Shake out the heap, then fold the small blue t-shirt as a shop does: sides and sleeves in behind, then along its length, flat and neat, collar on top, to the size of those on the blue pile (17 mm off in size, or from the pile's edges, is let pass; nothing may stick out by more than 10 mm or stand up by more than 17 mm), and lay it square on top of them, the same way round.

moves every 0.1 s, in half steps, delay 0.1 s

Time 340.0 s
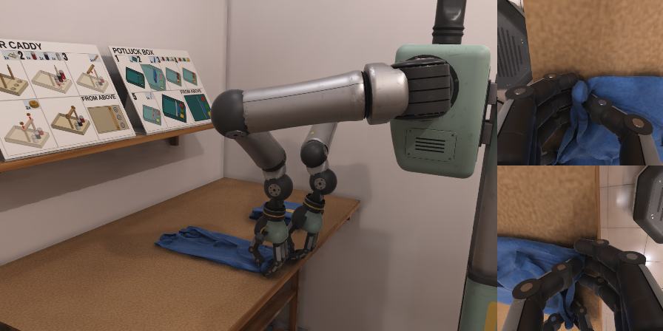C513 R538636560472596508584528453000t500494642i523503644m500512647r477504644e569536621 L516637538490599505412489546004t500508641i523489645m500486645r477490645e495526478

L493502504503500503500
L493502504t500495498r500503499
Lm500507499
L496500502i500502500
hold
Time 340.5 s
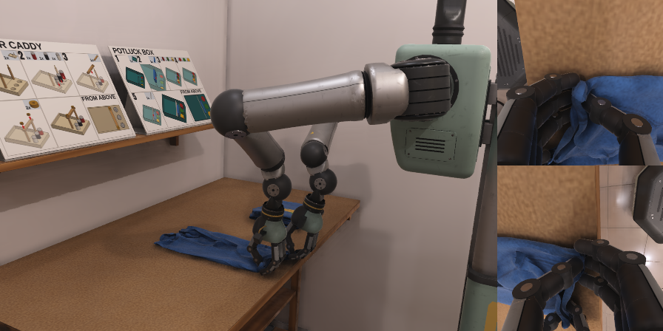C513 R538636560472596508584528453000t500494642i523503644m500512647r477504644e569536621 L515637539489599507412487546004t500508642i523490644m500486646r477491645e495526478

Li500502500
L500502500
Lt500495498i500502499
Lm500507498
hold
Lr500503500
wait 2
L501500499t500494498i500502500
L503498497501500501500
L507496496503500503500m500507498
L508496494504500501500m500508498r500503499
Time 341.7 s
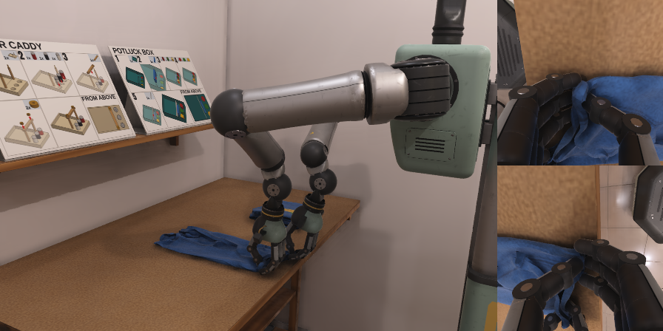C513 R538636560472596508584528453000t500494642i523503644m500512647r477504644e569536621 L514637539489599507412487546003t500508642i523492645m500487646r477492645e495526478

R504496498 L508496494504500501500
L511496494504500501500t500493497i500502499
R504498498 L511496494504500501500
L510498495
R504500498 L511498494503500503500
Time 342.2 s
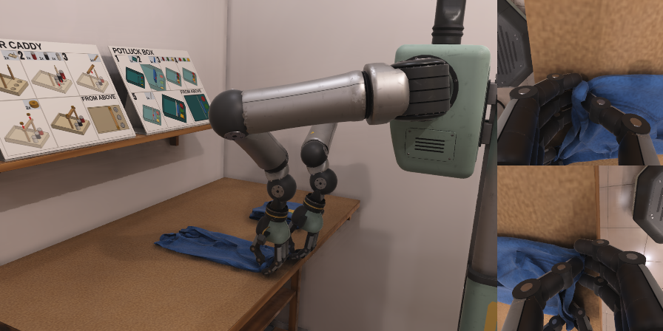C513 R538636560472596508584528453000t500494642i523503644m500512647r477504644e569535621 L516636538487599511413484546003t500508642i523493645m500487647r477493645e494526475

R506500497 L511498494
R507498496 L511498494
R507498496 L511498494501500501500
R507498496 L511498494503500503500
R508498497 L511498494503498503500
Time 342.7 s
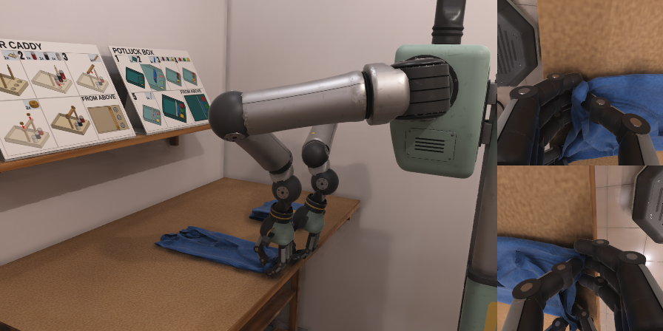C513 R539636560472596508584528453000t500494642i523503644m500512647r477504644e569536620 L519636536486598512413482545003t500508642i523493645m500487647r477493645e494527474

R508498497 L511498494
R508498497 L511498494503500503500
R508498497 L510498495
R508500494 L510498493503500503500
R511500494 L511498494
